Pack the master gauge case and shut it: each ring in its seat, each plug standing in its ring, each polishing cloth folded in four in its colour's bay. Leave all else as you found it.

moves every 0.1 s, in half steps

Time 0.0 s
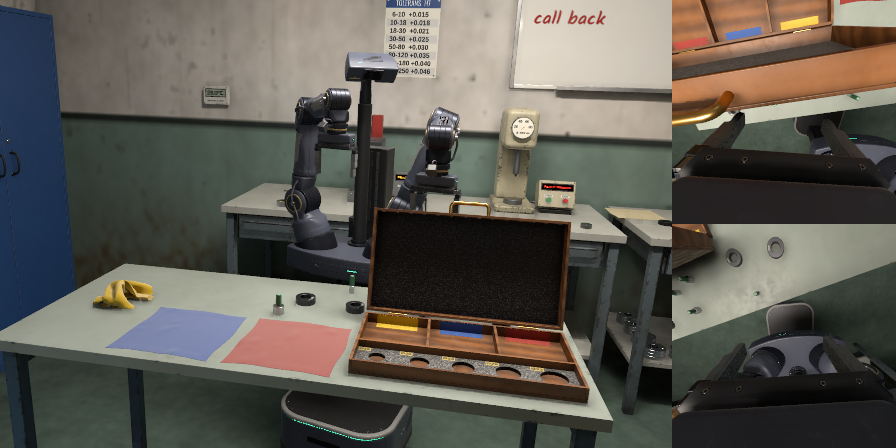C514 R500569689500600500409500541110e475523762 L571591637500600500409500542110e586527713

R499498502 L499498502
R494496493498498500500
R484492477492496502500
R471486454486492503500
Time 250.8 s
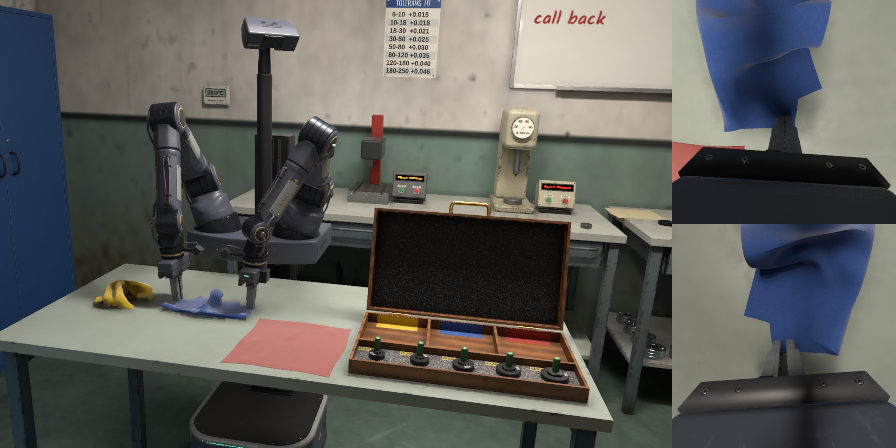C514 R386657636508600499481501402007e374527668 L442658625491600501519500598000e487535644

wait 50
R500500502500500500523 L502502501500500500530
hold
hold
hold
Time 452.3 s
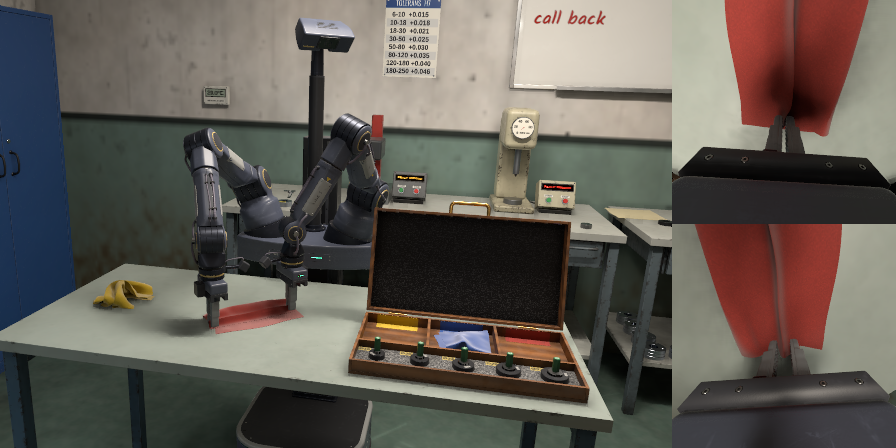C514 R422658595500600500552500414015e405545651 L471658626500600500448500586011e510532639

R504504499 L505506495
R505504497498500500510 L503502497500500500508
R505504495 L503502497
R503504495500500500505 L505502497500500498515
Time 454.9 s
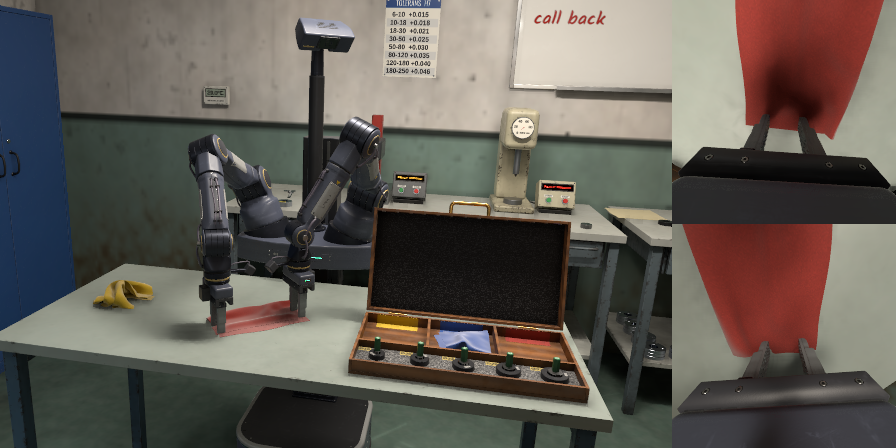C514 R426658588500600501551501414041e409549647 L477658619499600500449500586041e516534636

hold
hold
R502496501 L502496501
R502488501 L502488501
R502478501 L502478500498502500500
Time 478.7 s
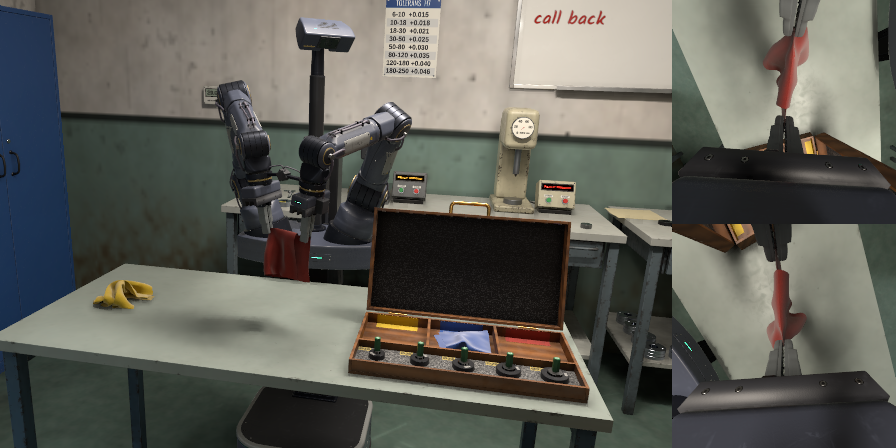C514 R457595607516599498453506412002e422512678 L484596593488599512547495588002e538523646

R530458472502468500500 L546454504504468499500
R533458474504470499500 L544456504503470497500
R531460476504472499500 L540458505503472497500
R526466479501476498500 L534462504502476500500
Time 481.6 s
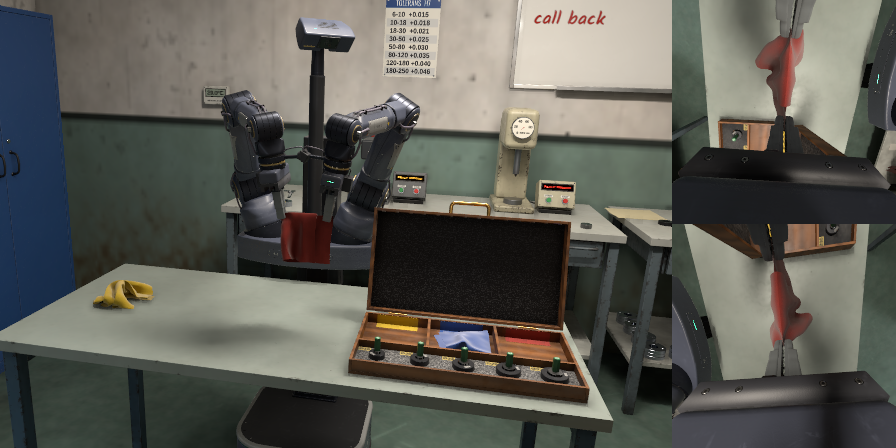C514 R467583598517598506482509402002e429518668 L496583594486598512518491598002e545517654

B503520503
B504529504
B505538506
B506546508
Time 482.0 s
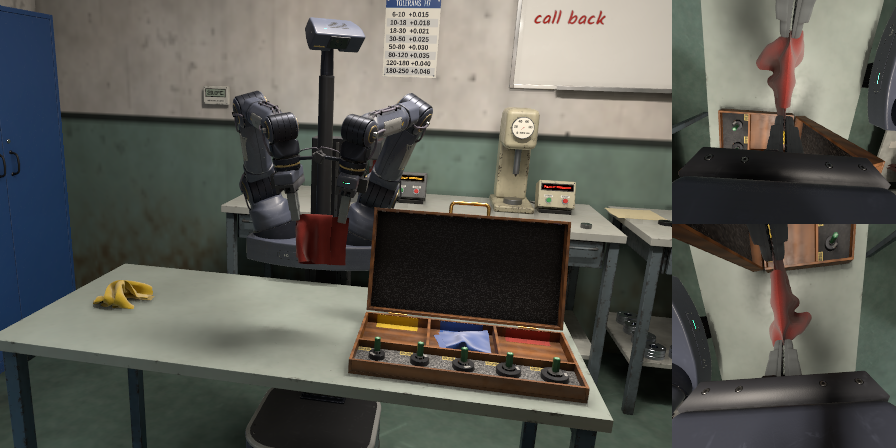C514 R478583595517598506483509402002e440518664 L508583591486598511517491598002e556517651

B507552509
B508559510
B508564511
B509569512
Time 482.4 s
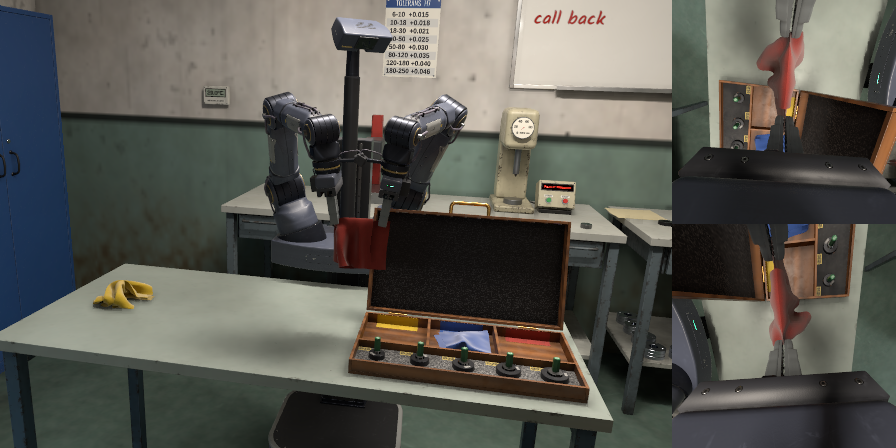C514 R505583587517598506486509401002e464518656 L534583584485598511515491599002e580517646

B509571512
B509573512
L499498502 B509574512
B510573512
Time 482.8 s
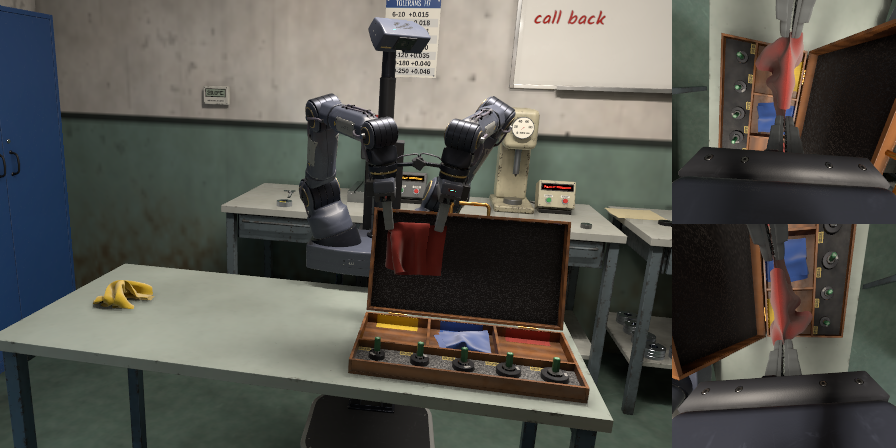C514 R539583579516598507489509401002e495518646 L568583577485598510511491599002e612517641

B509570512
B508567512
B508562511
B508557510
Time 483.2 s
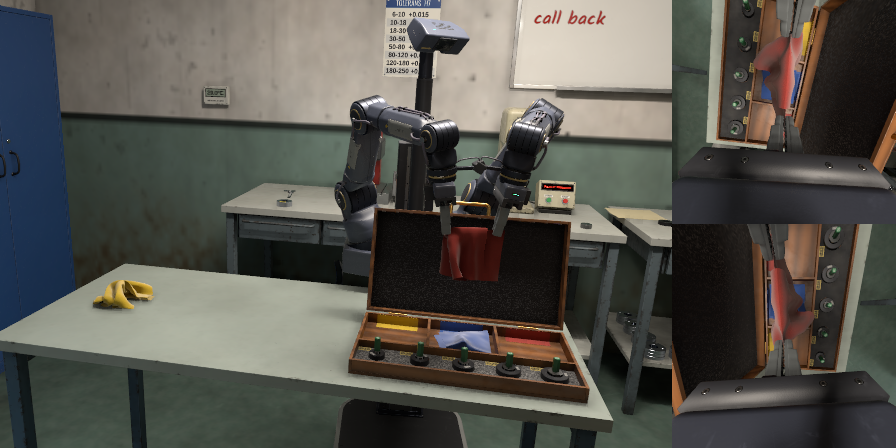C514 R571583573516598508493509401002e525518638 L601583571484598510508491599002e642517636

B507551508
B506544507
B505536506
B503527505
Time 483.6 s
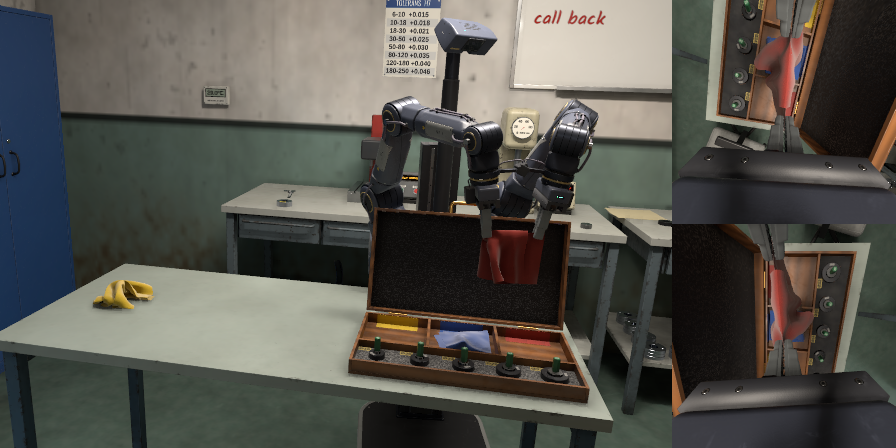C514 R592583569515598508495509401002e545518633 L622583568484598510506491599002e662517634

B502519503
B501509502
hold
hold
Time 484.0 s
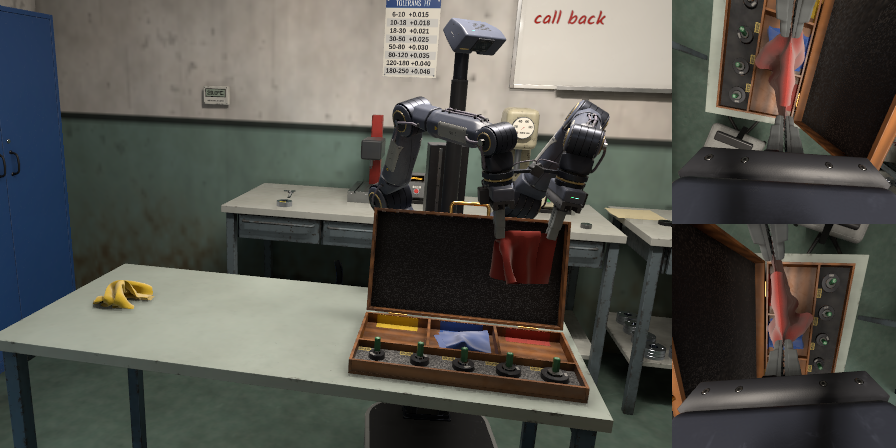C514 R598583568515598508495509400002e550518632 L628583567484598509505491599002e667517634

hold
hold
hold
hold
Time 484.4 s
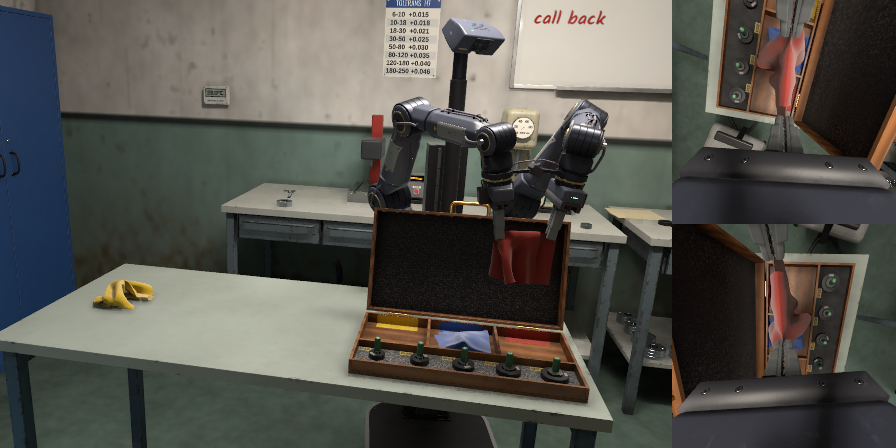C514 R598583568516598508495509400002e550518632 L628583567484598510505491599002e667517634

hold
hold
hold
hold
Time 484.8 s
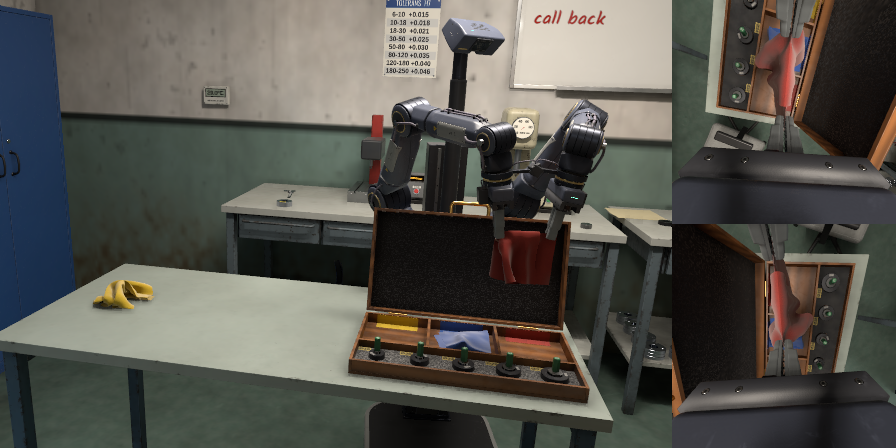C514 R598583568516598508495509400002e550518632 L628583567484598509505491599002e667517634

hold
hold
hold
hold
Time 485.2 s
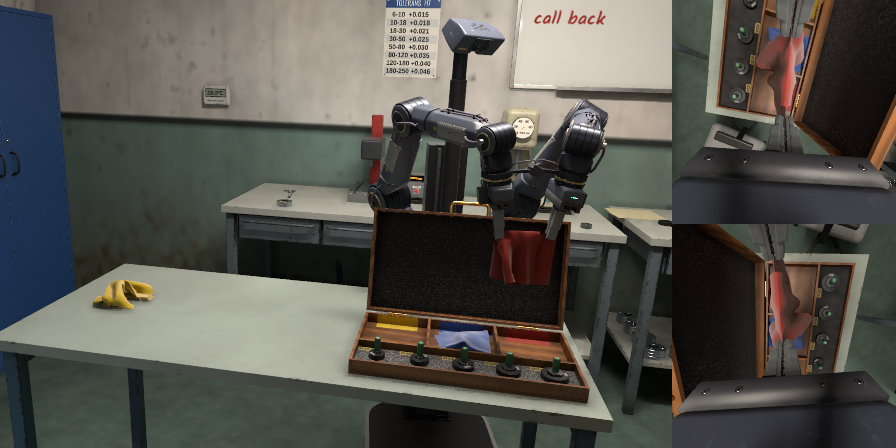C514 R598583568516598508495509400002e550518632 L628583567484598509505491599002e667517634

hold
hold
hold
hold
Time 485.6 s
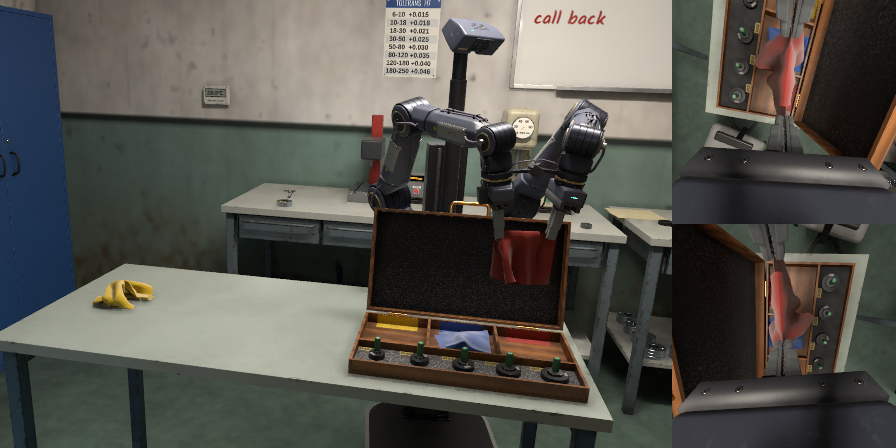C514 R598583568516598508495509400002e550518632 L628583567484598509505491599002e667517634

hold
hold
hold
hold
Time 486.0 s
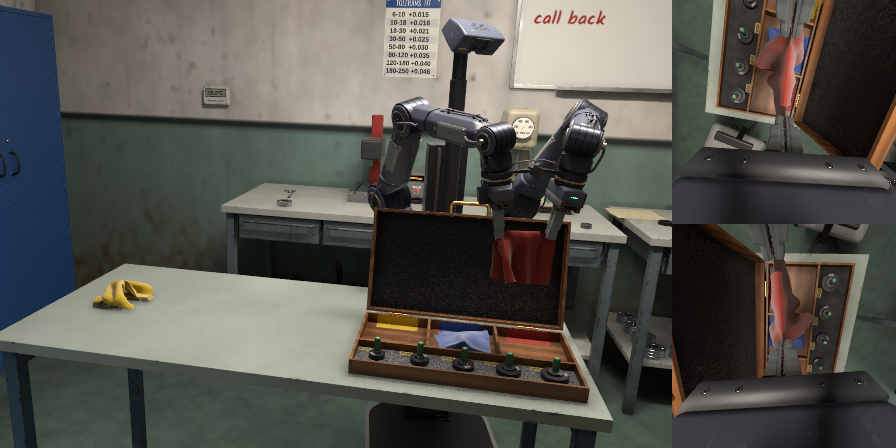C514 R598583568516598508495509400002e550518632 L628583567484598509505491599002e667517634

hold
hold
hold
hold
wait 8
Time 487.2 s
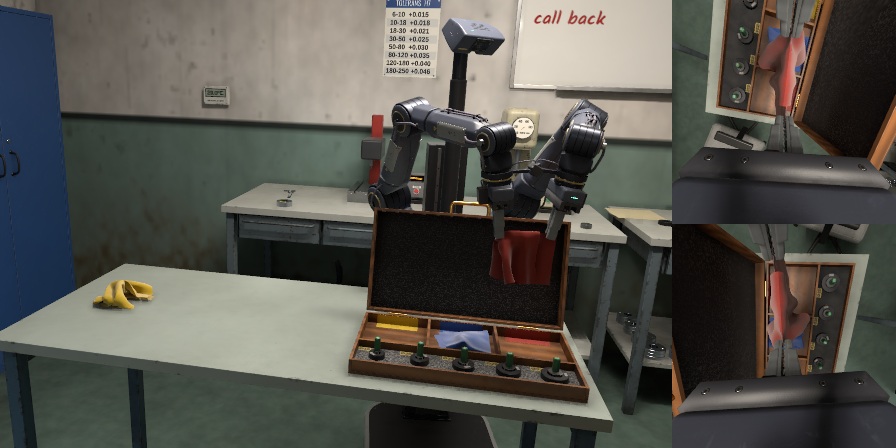C514 R598583568516598508495509401002e550518632 L628583567484598509505491599002e667517634

hold
hold
hold
hold
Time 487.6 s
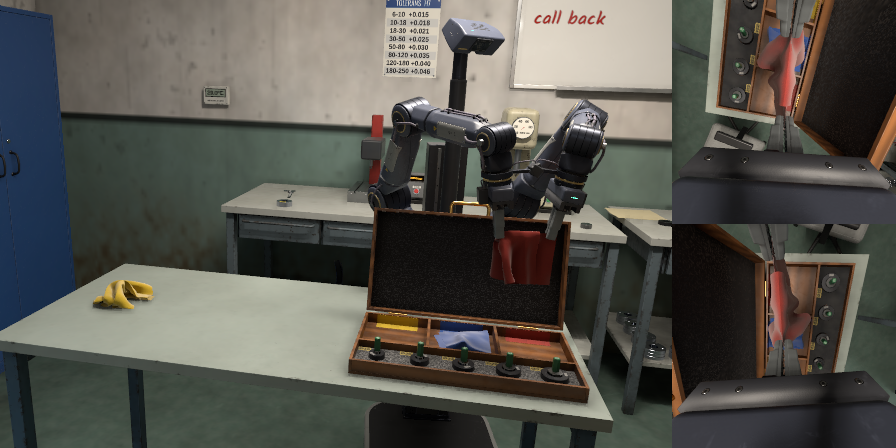C514 R598583568516598508495509401002e550518632 L628583567484598510505491599002e667517634

hold
hold
hold
R506504507504500499500 L503506505504500499500
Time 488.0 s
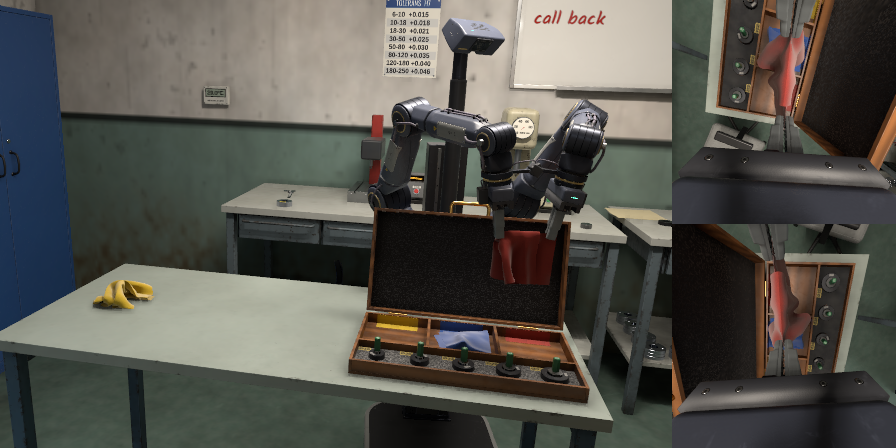C514 R598583568516598508495509401002e550518632 L628583568484598510505491599002e667517634

R511512510508500498500 L506514507508500498500
R515526513514502499500 L514528509514502499500
R518538516520504497500 L519538510520504499500
R521544520522506499500 L521544511522506499500
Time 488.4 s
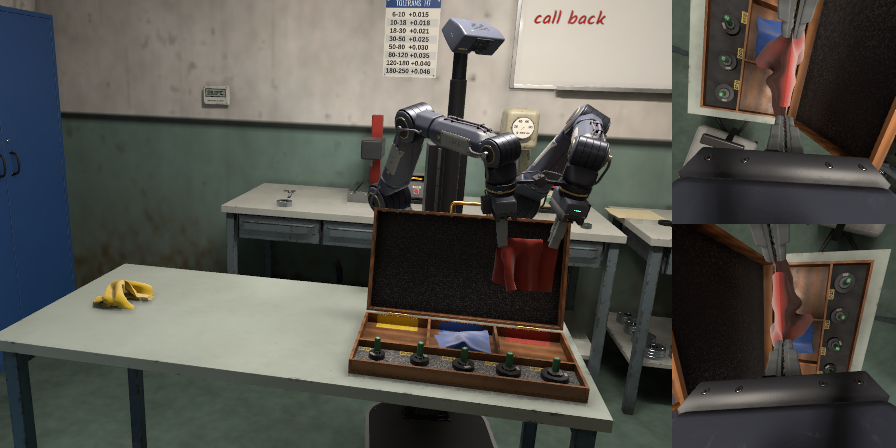C514 R601590570517597519494520402002e552522628 L631589569485597521507480598002e667520630

R523544519522508497500 L521544511522508497500
R521544520522508497500 L521542511522508497500
R521544520522508497500 L521542511522508497500
R521542518522506497500 L519542510522506497500
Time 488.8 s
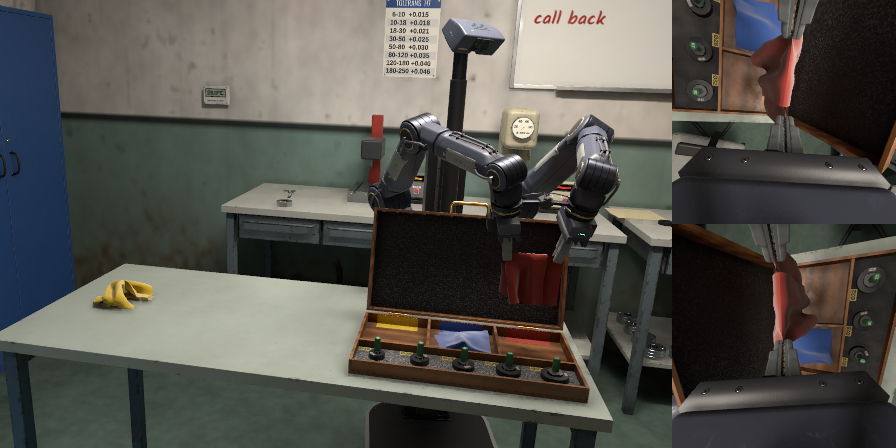C514 R606599574520592533489535407002e555528623 L636598571489592537512465593002e667526623

R521542520522506497500 L519544512522506497500
R521542518522508497500 L519544510522508497500
R520540516520508497500 L518540508519508495500
R516534515518506496500 L516532508516506496500
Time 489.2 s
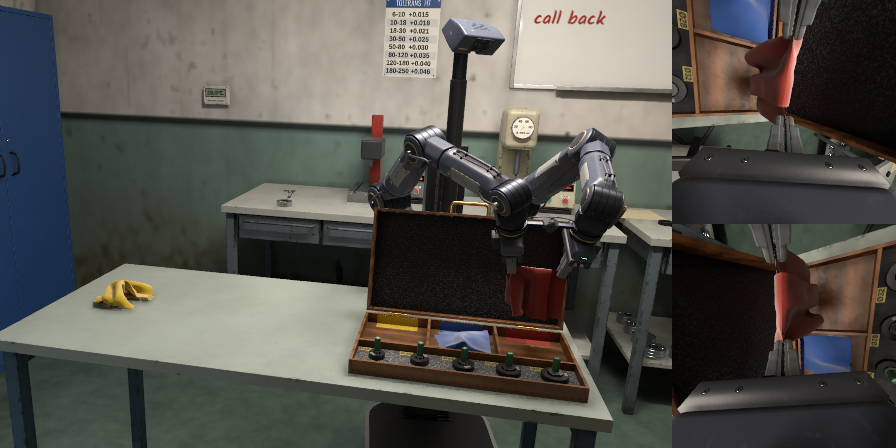C514 R611608577523586546485550414002e558536617 L640607572493586551515451586002e666535615

R511524512512504497500 L512522507512504497500
R504510507506502499500 L505510505
R501502506 L501504504
hold
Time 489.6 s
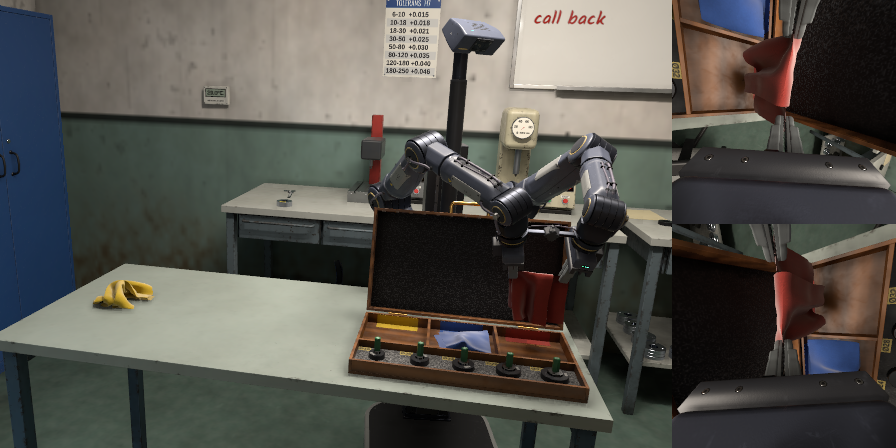C514 R612610578525584549484553417002e558539615 L641610573494584554516447583002e666538613

hold
hold
hold
hold
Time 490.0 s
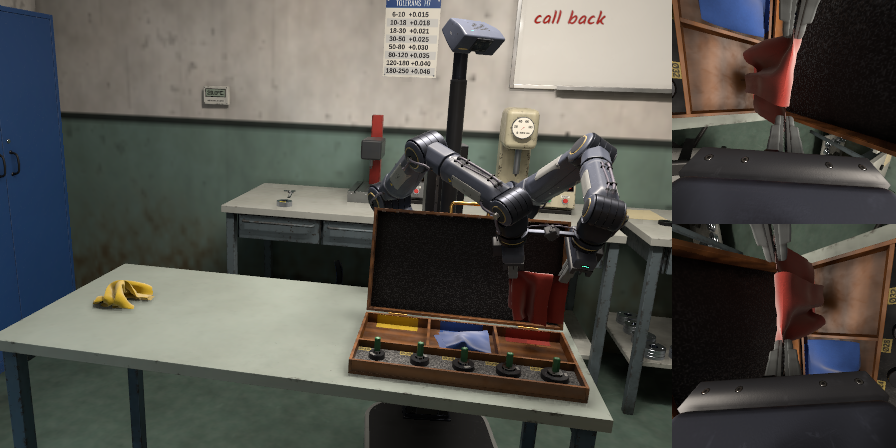C514 R612610578525584549484553417002e558539615 L641610573494584554516447584002e666537613

L498500500
hold
hold
hold
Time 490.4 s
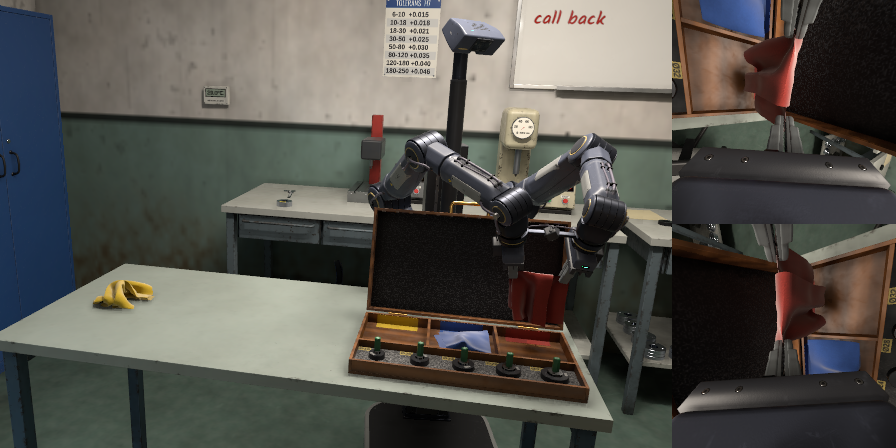C514 R612610578525584549484553417002e558539615 L641610572494584554516447584002e666538613

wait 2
R499506506 L500504508
R501514512 L501512512
R501524520 L503522520
R502528526 L504528524
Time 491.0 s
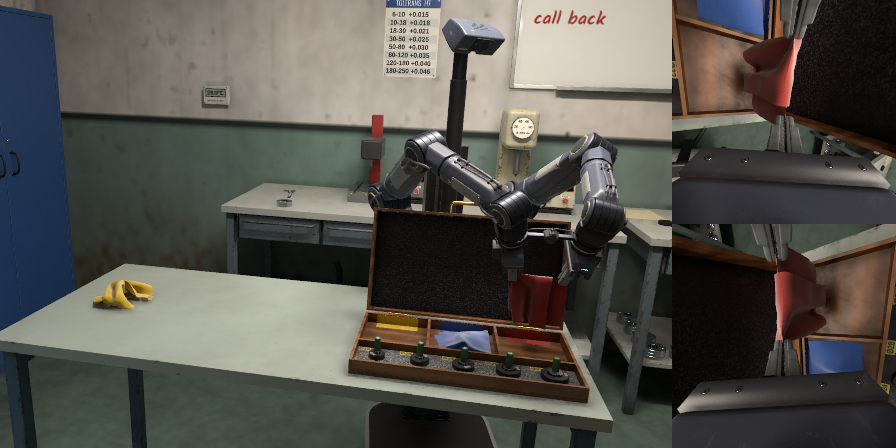C514 R612613580525584549484553417002e558539615 L642613574494584554516447584002e667537613

R503530528 L504530528
R504530526 L504532528
R504530524 L504530526
R502530526 L504530526
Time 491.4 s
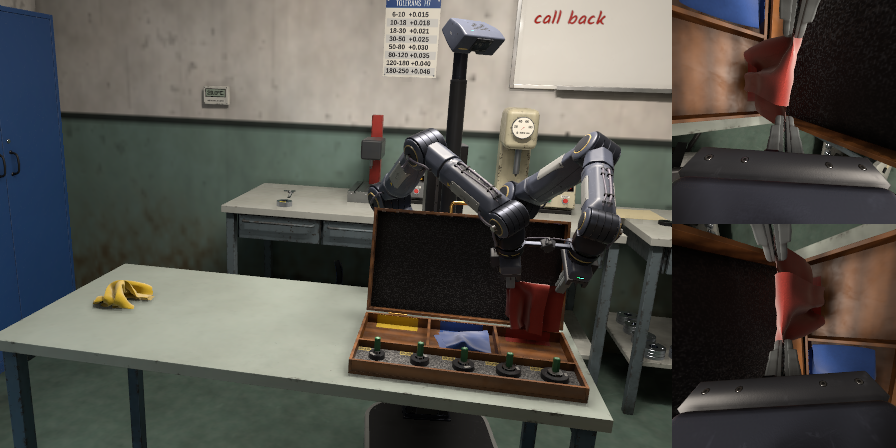C514 R613620585525584549484553417002e558538616 L643619580494584554516447584002e669537615

R502526524 L504526524
R503524520 L503524520
R501522514 L502522516
R500522510 L501520512
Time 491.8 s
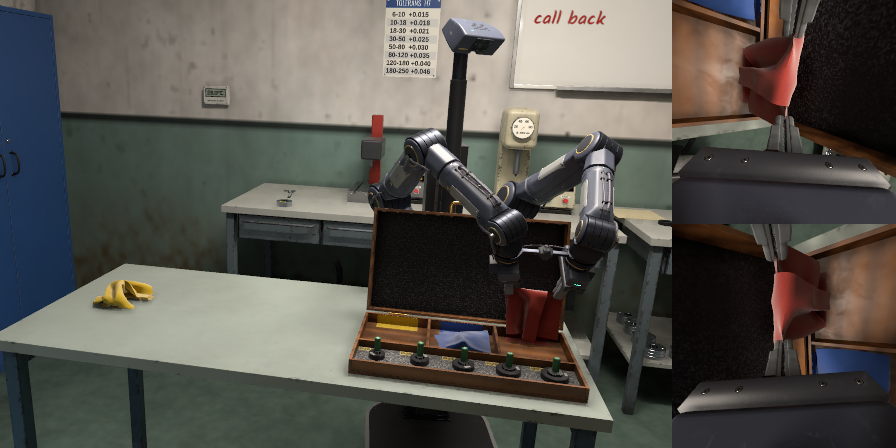C514 R614625588525584549484553417002e558538616 L644624583494584554516447584002e671537615

R499520504 L499518506
R498520499 L498518500
R496518491498500500500 L496516491
R496514482 L493514481498500500500
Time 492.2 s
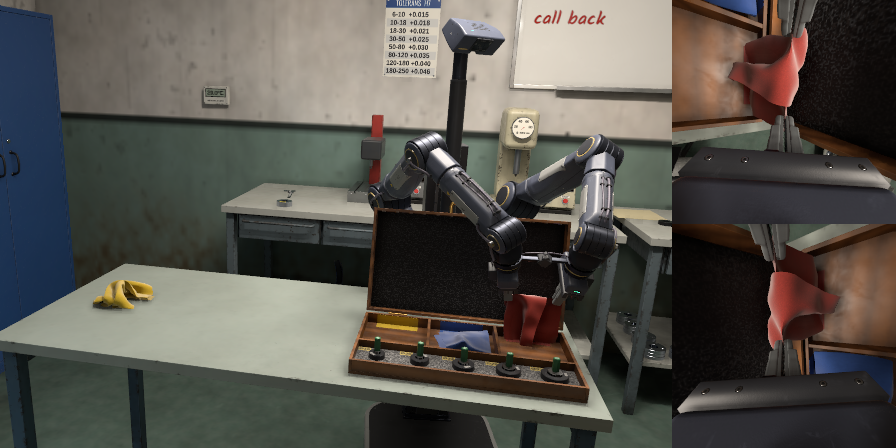C514 R614629589525584549484553417002e558540614 L644629584494584554516447584002e671539614

R494510477496500501500 L492512475496500501500
R492510473494500501500 L492510473494500501500
R490510474 L494508473
R492508473496500499500 L494508473496500499500
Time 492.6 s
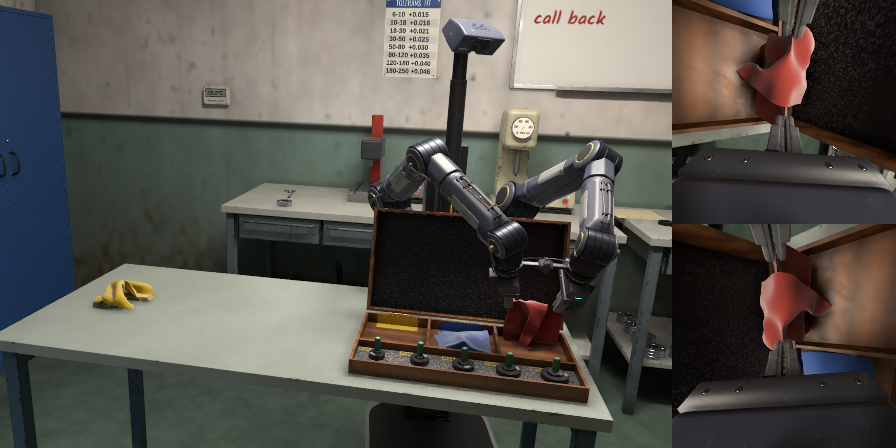C514 R613632583524585546484550415002e559544612 L642631577493585552516450585002e669543611

R493506477496500499500 L494508477496500499500
R494504485 L494504485
R497502495 L498500492498500500500
hold
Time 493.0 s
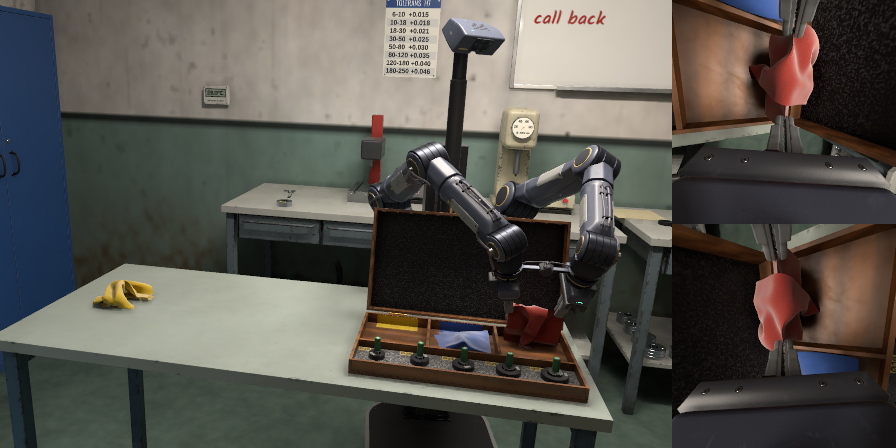C514 R612633579525586544484549414002e559546611 L642633573494586550516451586002e668545609

hold
R499498502
hold
R499490504 L499492504
R499482506502500500500 L497484507502500500500
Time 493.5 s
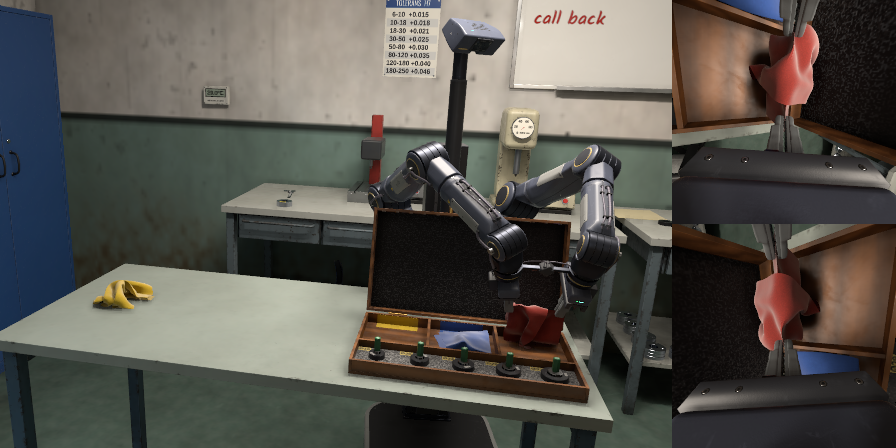C514 R612632579524586544484549414002e559546611 L642632573494586550516452586002e668545609

R500472510 L498474511504500499500
R499468513504500499500 L501466512506500499500
R499462515506500499500 L501462514
R499460513506500499500 L499462515504500499500
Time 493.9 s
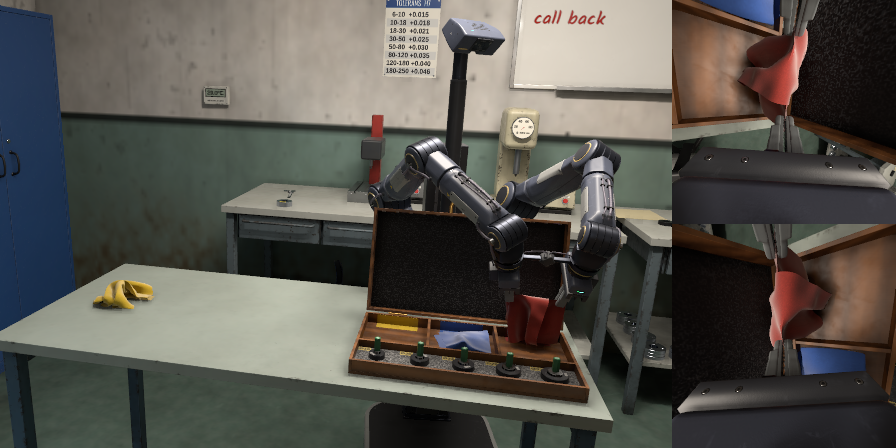C514 R612626581525585547484552416002e558543613 L642626575494585552516449585002e668542611

R501462512504500499500 L499464515504500499500
R501462512 L501462512504500499500
R501464514 L501462512
R499466515 L499462513
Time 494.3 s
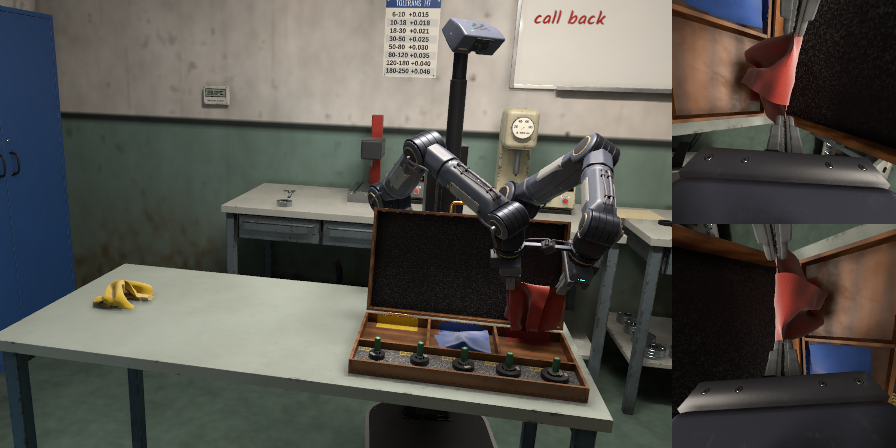C514 R613619583525584548484553416002e557539615 L643618578494584554516447584002e668538614

R500470516e503484512 L499468515
R502476518502500500500e505486511 L500476518502500500500
R503486522 L500488525
R502494524502500500500 L500494527502500500500
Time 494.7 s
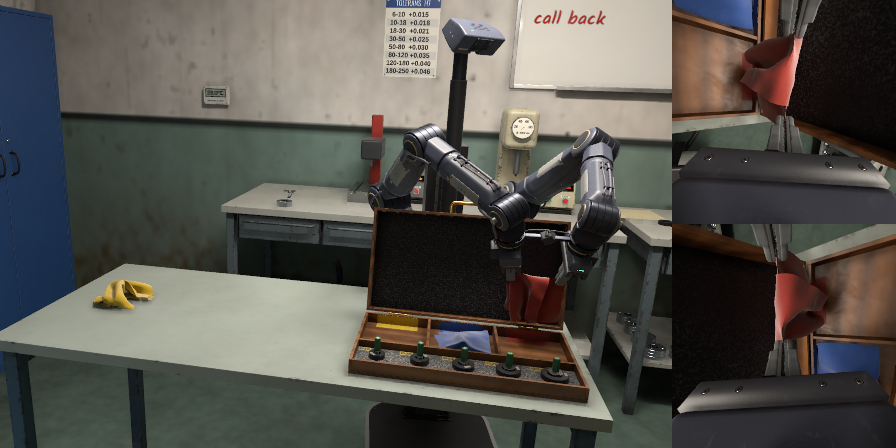C514 R613615587525584549484553417002e557535618 L643614581494584555516447583002e669534617

R500502527502500500500 L501500529502500500500
R501502529504500499500 L501502529504500499500
R501502531 L501502529
R503504528502500500500 L501502529502500500500
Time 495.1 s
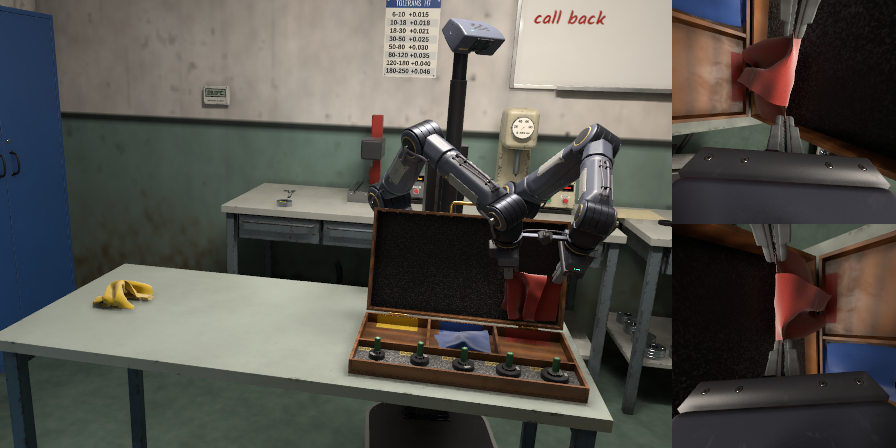C514 R614615592525582551485555418002e556533619 L643615587495582556516445582002e670532619

R502502524502500500500 L502502524502500500500
R500502518 L502502516
L500500508
hold
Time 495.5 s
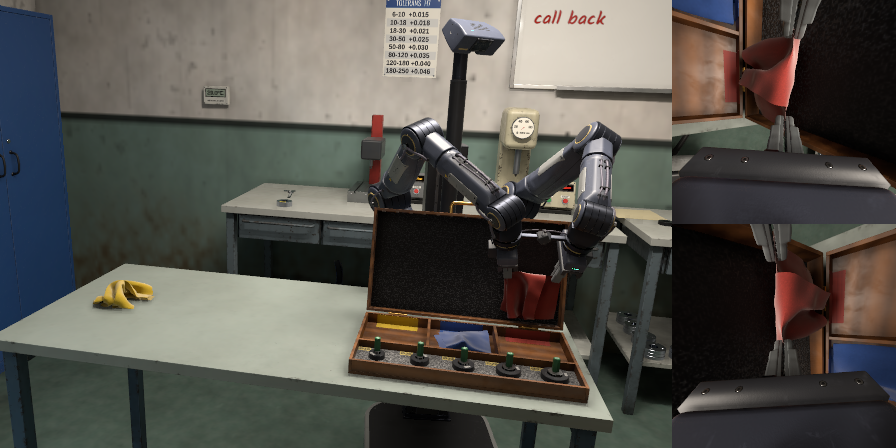C514 R614616595526582551485556418002e556531620 L644615589495582557515444582002e671531621

R499498502
hold
hold
hold
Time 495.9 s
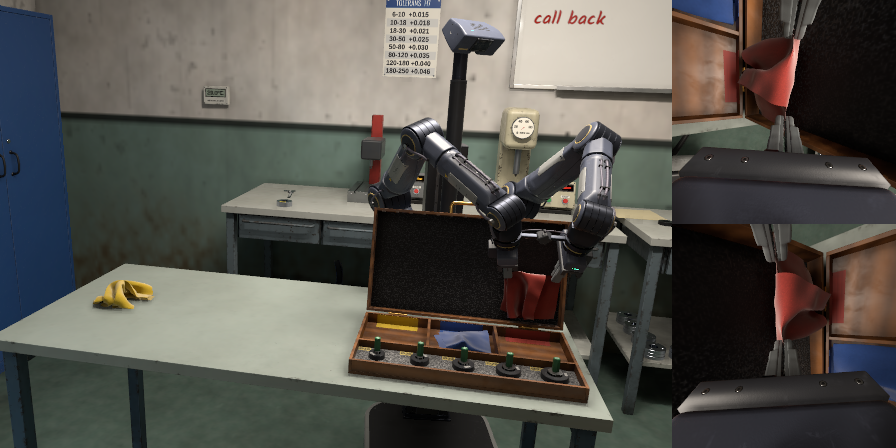C514 R614616595526582551485556418002e556531620 L643615589495582557515444582002e671531621

hold
hold
hold
hold
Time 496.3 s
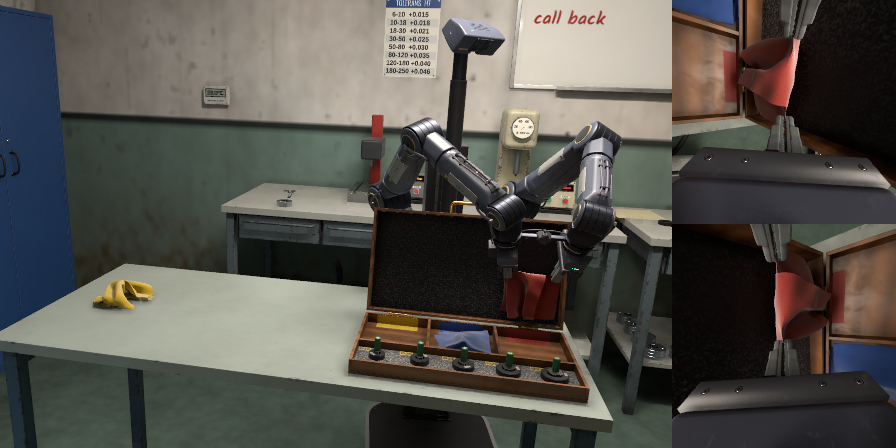C514 R614616595526582551485556418002e556531620 L643615589495582557515444582002e671531621

hold
hold
R499504502 L499504502
R499508502 L499508502
R499514504 L499514504
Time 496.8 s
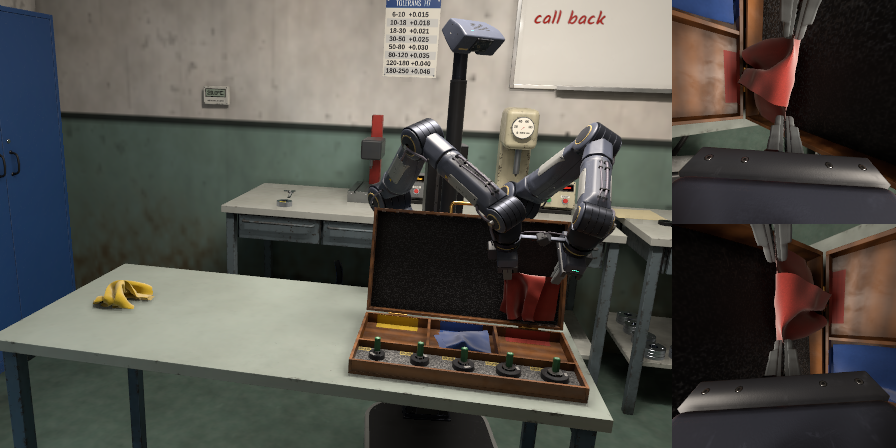C514 R614617595526582551485556418002e556532620 L643617589495582557515444582002e671531620

R499516502 L499516502
R497516497 L499516496
R495512487 L497512488498500500500
R493508481498500500500 L496508482
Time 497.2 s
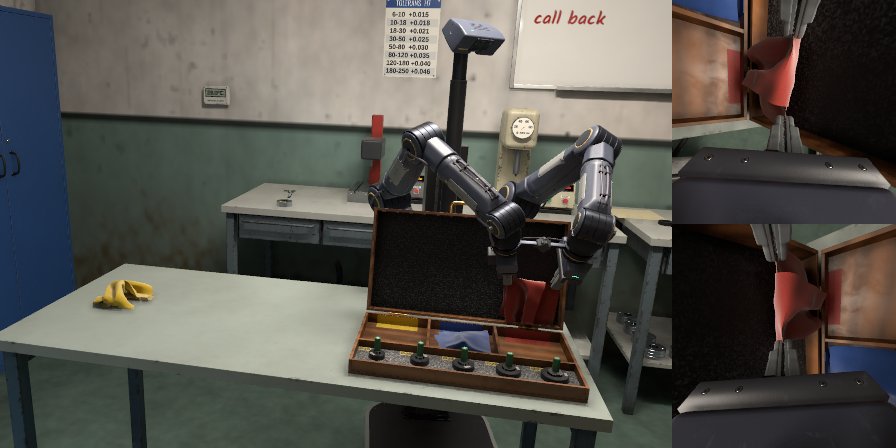C514 R614621593526582551485556418002e557534618 L643620588495582557516445582002e671533619

R494506475 L493506477496500501500
R494504475496500501500 L494504475
R494504475 L494504475
R494502477 L494504477498500500500
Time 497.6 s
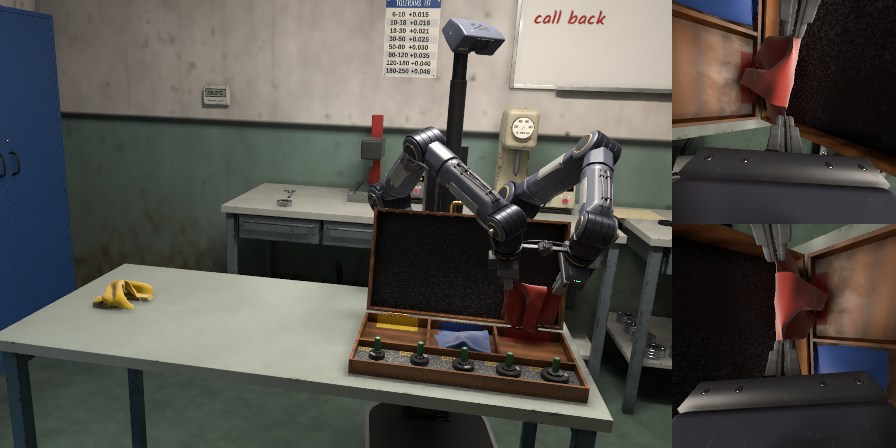C514 R613622587525583550484554417002e557537616 L642621582494583556516446583002e670536615

R494504477496500499500 L494506477496500501500
R494510477 L494508477494500501500
R496514476494500501500 L494512475494500499500
R496518476494500501500 L494516475494500499500
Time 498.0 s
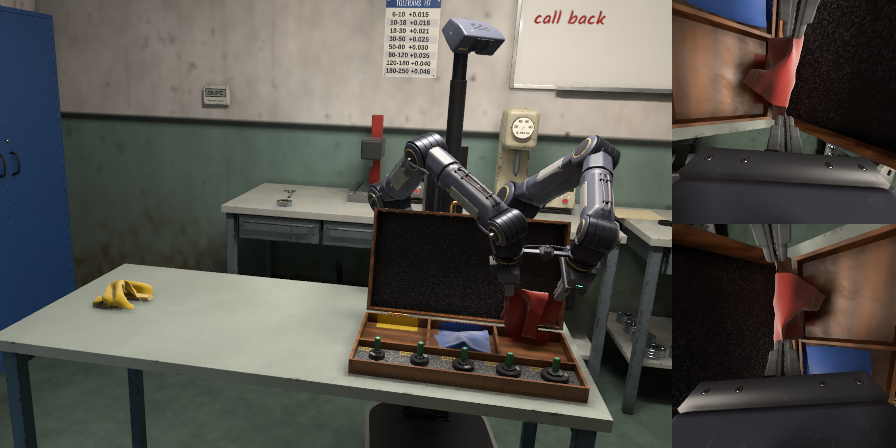C514 R613624582525585547484551416002e558540614 L642624577494585553516449584002e668539613

R496516476494500501500 L494516475494500501500
R492516475494500501500 L494516475494500501500
R492518475492500502500 L494518475494500501500
R494518475492500500500 L494518477492500502500
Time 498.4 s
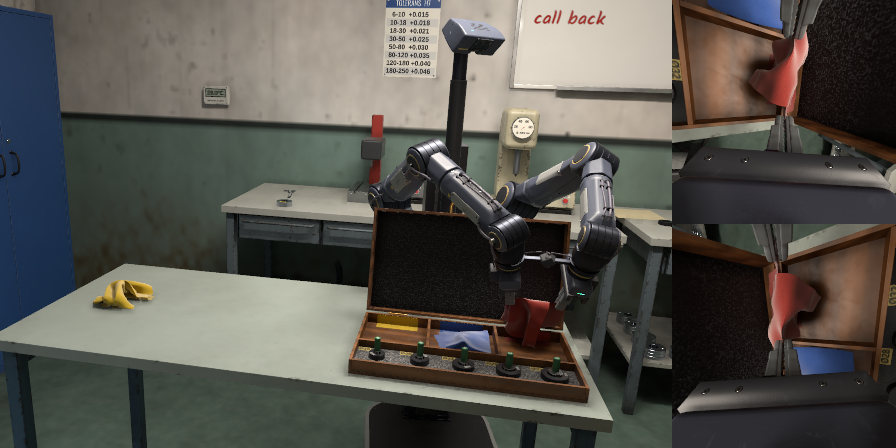C514 R612628576524587543484547413002e559544613 L641628571493587549517452586002e667543610

R496518476494500499500 L494518477492500502500
R494518477494500501500 L494516475492500500500
R493518477494500501500 L494516475494500499500
R493512481494500501500 L495512481494500501500
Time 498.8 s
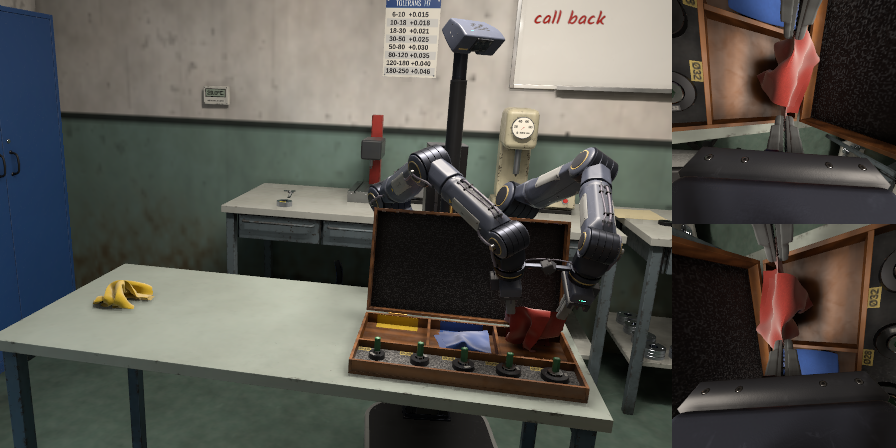C514 R611632571523589540484544412002e561548611 L640631565493589545517457589002e665546608

R497508486 L497510486496500501500
R499502496496500501500
hold
R499498502
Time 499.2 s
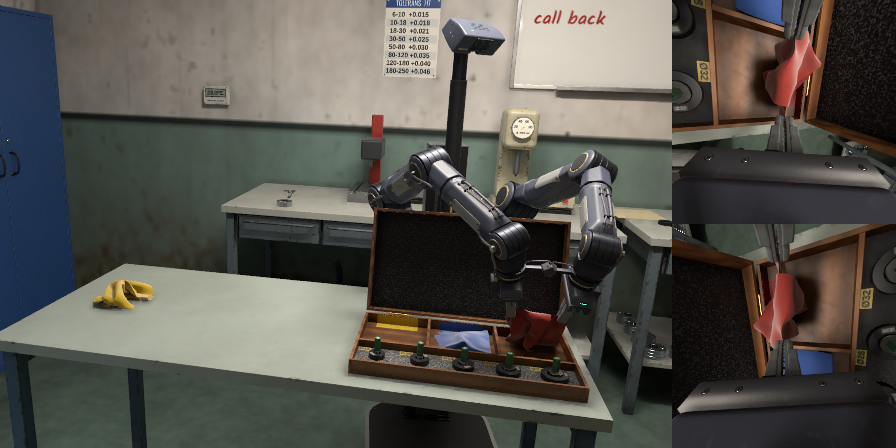C514 R611633570523590538483542411002e561549611 L640632564492590544517458589002e665548607

L499498502
hold
R498492500498500500500 L498492500496500501500
R498484499494500499500 L498484499494500501500
R497474495488500501500 L499472494488500503500
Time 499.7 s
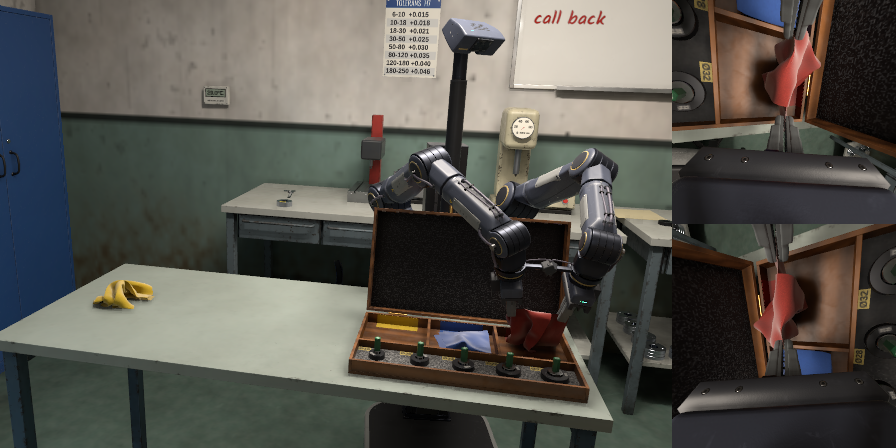C514 R611631569523590536483541410002e561547611 L640631563492590542517460590002e665546608

R496466491486500503500 L496466491486500503500
R496464491484500504500 L496462491484500502500
R496464491484500504500 L493464489484500502500
R495470489482500502500 L495470489482500504500
